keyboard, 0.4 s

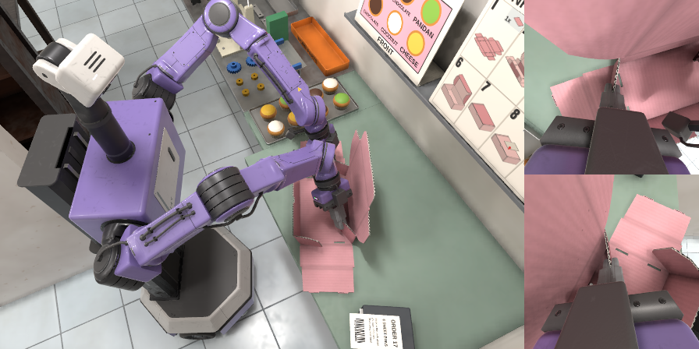R 143 977 427, 26 79 -55, -83 -10 -54, 3. L 136 976 626, 33 92 -23, -48 -5 -88, 2. Base. Camera 1018, -7 85 52, 100 8 0

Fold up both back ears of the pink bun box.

R> a16 r2 s32 i7 q39 x3 L> d1 f1 s30 i5 q32 l8 x2
